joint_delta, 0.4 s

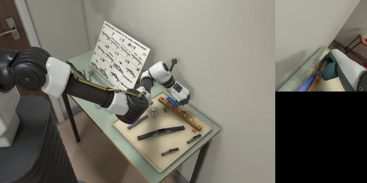R joints -7 55 72 19 -81 131, 267 -730 83, 21 -18 -96, -66 -75 -1, 6, tips 15 32 125, 15 62 126, 6 43 74, -10 40 66, -21 39 59. Torso joints 451. Base. Camera -535 -428 916, 73 -7 -68, -10 -100 0

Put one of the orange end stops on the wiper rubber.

R510486450482530524501t500500500i500500500m500500500r500500500l500500500 B500500500
